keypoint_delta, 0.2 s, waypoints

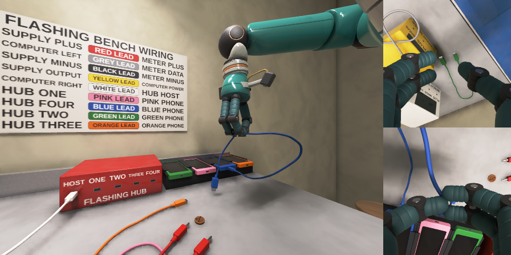R 115 22 308, 5 100 -5, -72 0 -69, 0, tips 0 -8 129, 12 3 130, -12 3 130. L -476 -49 -231, -20 98 7, -32 0 -95, 24, tips 0 21 146, 12 -20 147, -12 -20 147. Base. Head -45 0. Camera 186, 0 0 100, 100 0 0

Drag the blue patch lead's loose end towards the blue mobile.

R508520513518497484511497479t500507495i500494496m500495496 L500501500501499505499499496t500500500i500501500m500500500
